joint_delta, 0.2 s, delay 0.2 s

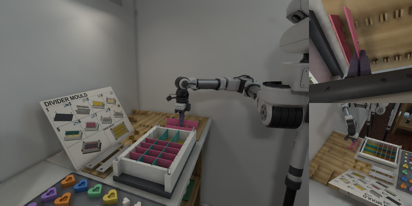R joints 80 97 -83 117 -81 93 38, 645 -154 59, 0 -1 -100, 0 -100 1, 2. Torso joints 582. Base. Camera 401 711 397, 42 -88 -24, -91 -42 -3

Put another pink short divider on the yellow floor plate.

R496537552478555535495498
